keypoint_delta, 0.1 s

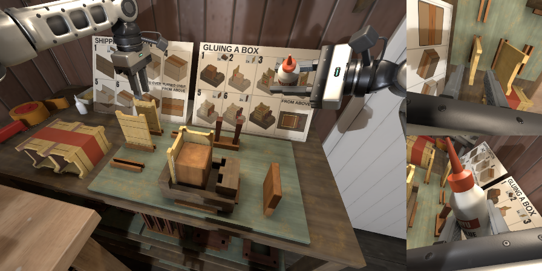R 171 169 379, -78 27 56, 25 -68 68, 39. L -187 254 483, 0 100 0, -24 0 -97, 35. Base. Head 14 42. Camera 434, 0 67 74, 100 0 0

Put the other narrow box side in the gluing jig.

R500500500501496503499502497 L500502500500501500500501500 B500500500
